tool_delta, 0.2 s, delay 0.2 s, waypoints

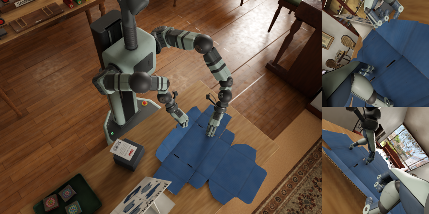R 134 1183 652, 13 98 -11, 76 -17 -63, 10, tips 12 10 91, 16 27 66, 5 37 63, -8 34 56. L 287 1222 659, 0 100 -2, 42 2 91, 81, tips 12 7 103, 18 -89 104, 3 -89 105, -11 -90 102. Base. Camera 2017, 1 84 54, 100 -1 0

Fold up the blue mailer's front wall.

R501525492510501500498t501502499i500500500m500500501r499500500 L503501506500501500500t501499500m501501501 B500500500
